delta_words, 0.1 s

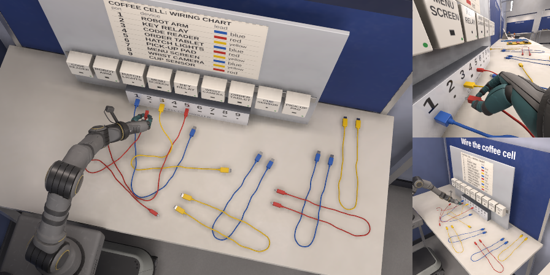R -216 1695 749, 17 65 74, 98 0 -22, 1, tips 13 29 104, 13 48 105, 6 37 54. Base. Camera 1755, 0 93 37, 100 0 0

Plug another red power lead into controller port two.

R right 4 down 5 away 18 tipaway 0 close 1t501510497i502491497m500500500 B500500500
